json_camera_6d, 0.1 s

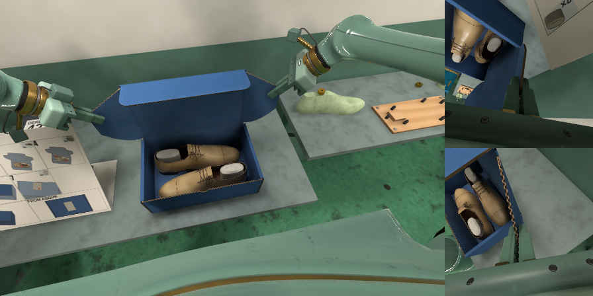R 146 -160 585, -58 34 74, 23 -80 55, 3. L -326 -79 534, 49 15 86, -60 -66 46, 3. Base. Head -12 57. Camera 669, 0 -54 -84
{"right": {"position": [0.146, -0.160, 0.585], "rotation": [-0.781, -0.491, -0.386, 0.234, -0.803, 0.549], "gripper": 0.003}, "left": {"position": [-0.326, -0.079, 0.534], "rotation": [-0.635, 0.738, 0.227, -0.600, -0.657, 0.457], "gripper": 0.003}, "base": [0.000, 0.000, 0.000], "head": [-0.202, 1.000]}

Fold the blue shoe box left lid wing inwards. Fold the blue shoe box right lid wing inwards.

{"right": {"position": [0.143, -0.151, 0.581], "rotation": [-0.745, -0.581, -0.328, 0.367, -0.767, 0.526], "gripper": 0.004}, "left": {"position": [-0.319, -0.072, 0.530], "rotation": [-0.565, 0.806, 0.177, -0.705, -0.583, 0.403], "gripper": 0.004}, "base": [0.000, 0.000, 0.000], "head": [-0.205, 0.998]}
